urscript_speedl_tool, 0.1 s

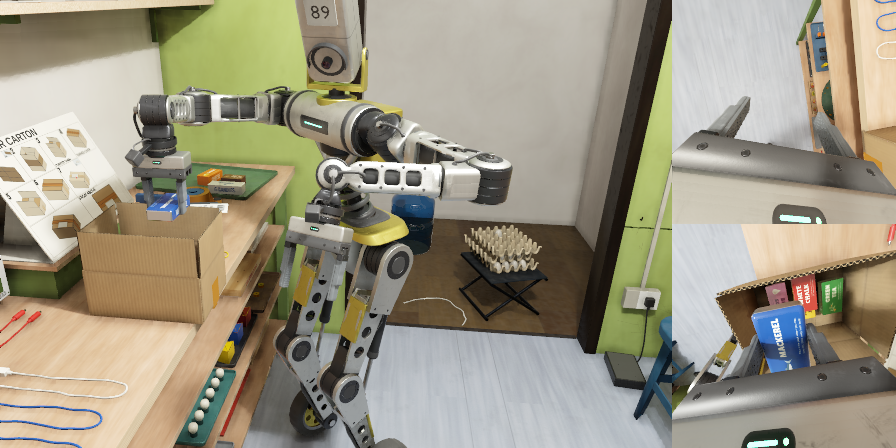R -358 429 1124, 0 100 1, -100 0 10, 58. L -44 495 898, -20 91 -37, -88 -1 47, 90. Base. Camera 675, 1 38 92, 100 -1 0

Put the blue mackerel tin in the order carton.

speedl(in_tool([0.005, -0.001, 0.037, 0.00, 0.00, 0.00]), a=5) # right
rq_move(134) # right
speedl(in_tool([0.000, 0.000, 0.000, 0.00, 0.00, 0.00]), a=5) # left
rq_move(46) # left
set_base([0.000, 0.000, 0.00])
